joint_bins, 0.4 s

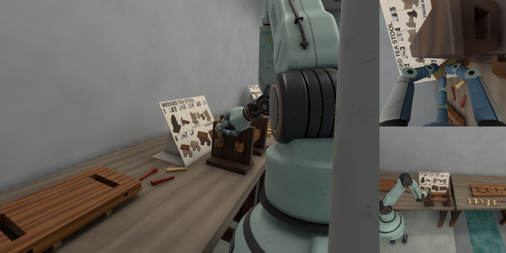R joints 68 32 132 123 53 45, 303 -412 176, 78 -30 -55, -30 59 -75, 18, tips 0 -19 146, 11 6 145, -17 9 147. Torso joints 286. Base. Camera -35 396 399, 51 -83 -25, -85 -53 4

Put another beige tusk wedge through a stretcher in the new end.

128 131 127 130 129 126 5 128 128 128 128 128 128 128 128 128 128 128 128 128
